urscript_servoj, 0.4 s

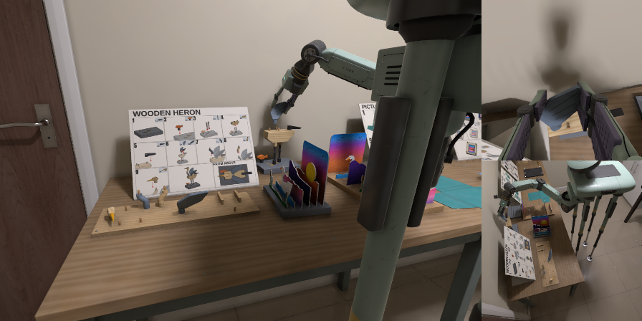R joints 53 100 -66 99 -95 77 58, 845 28 264, 59 23 -77, -5 -95 -31, 44. Torso joints 618. Base. Camera -156 398 364, 93 -19 -31, -20 -98 1
servoj([0.9230, 1.7399, -1.1479, 1.7258, -1.6549, 1.3476, 1.0153])
rq_move(160)
set_torso([0.618])
set_base([0.000, 0.000, 0.0000])

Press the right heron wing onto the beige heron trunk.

servoj([0.9241, 1.7219, -1.1673, 1.7004, -1.6741, 1.3259, 0.9843])
rq_move(179)
